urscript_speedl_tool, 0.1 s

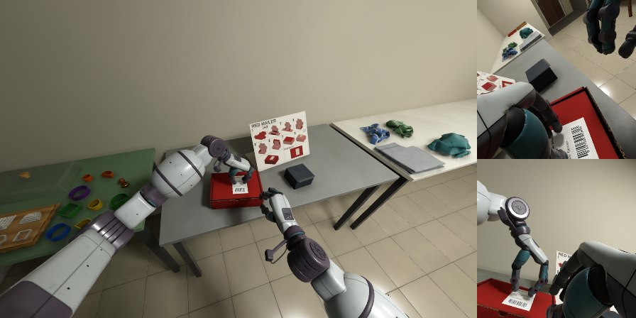R 103 567 363, -33 70 64, 7 -66 75, 16, tips 21 40 153, 30 75 155, 6 76 155. L 6 622 525, -4 100 0, -97 -3 -24, 30, tips 21 -33 154, 30 -83 155, 6 -83 155. Base. Head 0 42. Camera 1518, 0 67 74, 100 0 0

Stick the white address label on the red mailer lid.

speedl(in_tool([-0.036, -0.023, -0.058, 0.02, 0.05, -0.04]), a=5) # right
rq_move(220) # right
set_thumb([0.000, 0.000, 0.000]) # right
set_index([0.000, 0.000, 0.000]) # right
set_middle([0.000, 0.000, 0.000]) # right
speedl(in_tool([0.005, 0.002, 0.026, 0.00, 0.00, 0.00]), a=5) # left
rq_move(190) # left
set_thumb([0.000, 0.000, 0.000]) # left
set_index([0.000, 0.000, 0.000]) # left
set_middle([0.000, 0.000, 0.000]) # left
set_base([0.000, 0.000, 0.00])
set_head([0.00, 0.00])
